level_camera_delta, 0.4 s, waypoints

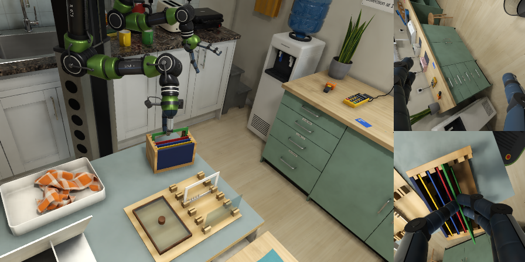R -31 633 815, 0 100 1, -18 -1 98, 0, tips 0 -8 145, 12 5 144, -12 11 147. L 115 541 1266, 75 61 -27, -57 79 20, 126, tips 0 75 145, 12 -74 147, -12 -74 147. Base. Camera 779, 7 60 79, 99 -12 0

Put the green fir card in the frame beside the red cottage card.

R500515500t500505498i500493497m500497499 L500500500i500500500m500500500 B500500500
